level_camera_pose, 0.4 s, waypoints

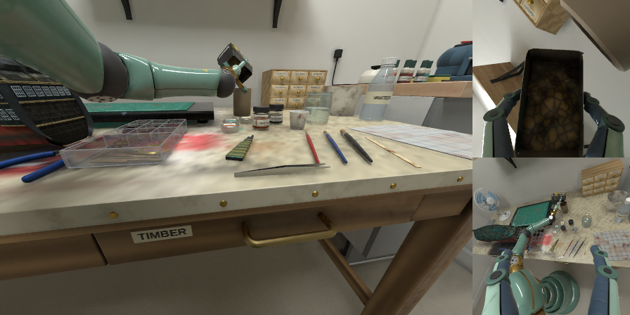R 233 -397 84, -45 57 68, 89 31 33, 83, tips 0 -50 96, 0 49 97. L 5 -65 605, 23 -30 93, -73 57 37, 61, tips 0 38 96, 0 -33 97. Head 36 23. Camera 91, 0 40 92, 100 0 0
R558401271455557568589531533083t500500500i500500500 L501484401523470593427557537061t500500500i500500500 E500500

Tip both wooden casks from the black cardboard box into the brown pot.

L504484400523463590414535537046t500464493i500547479
